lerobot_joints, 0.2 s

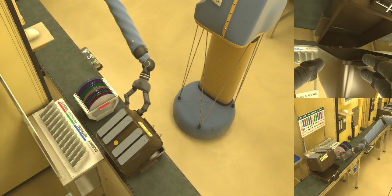R joints 67 47 -105 117 9 -50 1, 808 -76 213, 81 33 -49, -29 94 16, 70, tips 0 -47 177, 15 46 179, -15 45 178. Torso joints 855. Base. Camera 1495 618 1811, -41 -36 -84, -68 74 2
{"j1.pos": 67.4, "j2.pos": 47.3, "j3.pos": -104.8, "j4.pos": 117.0, "j5.pos": 8.7, "j6.pos": -50.1, "j7.pos": 0.9, "grip.pos": 46, "thumb_x.pos": 0.0, "thumb_y.pos": -47.1, "thumb_z.pos": 176.6, "index_x.pos": 15.2, "index_y.pos": 45.6, "index_z.pos": 178.5, "middle_x.pos": -15.2, "middle_y.pos": 45.3, "middle_z.pos": 177.9, "t1.pos": 855.0, "forward.pos": 0.0, "left.pos": 0.0, "turn_left.pos": 0.0}

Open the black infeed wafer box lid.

{"j1.pos": 72.8, "j2.pos": 47.8, "j3.pos": -99.6, "j4.pos": 116.6, "j5.pos": -14.2, "j6.pos": -46.0, "j7.pos": 20.7, "grip.pos": 46, "thumb_x.pos": 0.0, "thumb_y.pos": -47.3, "thumb_z.pos": 176.6, "index_x.pos": 15.2, "index_y.pos": 45.0, "index_z.pos": 178.0, "middle_x.pos": -15.2, "middle_y.pos": 45.1, "middle_z.pos": 177.8, "t1.pos": 854.6, "forward.pos": 0.0, "left.pos": -0.1, "turn_left.pos": 0.0}
